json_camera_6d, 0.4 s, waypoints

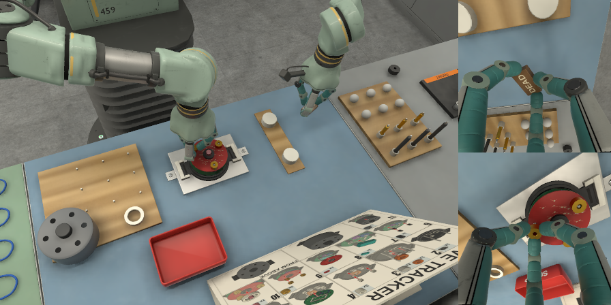R -82 -11 754, -8 51 86, 79 55 -25, 13, tips 0 -15 146, 13 8 145, -12 7 145. L 201 -128 841, -8 51 86, -69 -64 32, 26, tips 0 7 146, 26 -12 148, -26 -11 148. Base. Camera 721, 8 -51 -86
{"right": {"position": [-0.082, -0.011, 0.754], "rotation": [0.603, -0.661, 0.447, 0.794, 0.554, -0.251], "gripper": 0.013, "thumb": [0.000, -0.015, 0.146], "index": [0.013, 0.008, 0.145], "middle": [-0.012, 0.007, 0.145]}, "left": {"position": [0.201, -0.128, 0.841], "rotation": [-0.715, 0.570, -0.405, -0.695, -0.644, 0.320], "gripper": 0.026, "thumb": [0.000, 0.007, 0.146], "index": [0.026, -0.012, 0.148], "middle": [-0.026, -0.011, 0.148]}, "base": [0.000, 0.000, 0.000]}

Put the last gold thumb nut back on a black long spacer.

{"right": {"position": [-0.083, -0.005, 0.763], "rotation": [0.596, -0.666, 0.450, 0.799, 0.549, -0.246], "gripper": 0.000, "thumb": [0.000, -0.008, 0.143], "index": [0.006, 0.003, 0.142], "middle": [-0.004, 0.002, 0.141]}, "left": {"position": [0.201, -0.128, 0.841], "rotation": [-0.715, 0.570, -0.405, -0.695, -0.644, 0.320], "gripper": 0.011, "thumb": [0.000, 0.004, 0.145], "index": [0.005, -0.008, 0.141], "middle": [-0.005, -0.006, 0.140]}, "base": [0.000, 0.000, 0.000]}
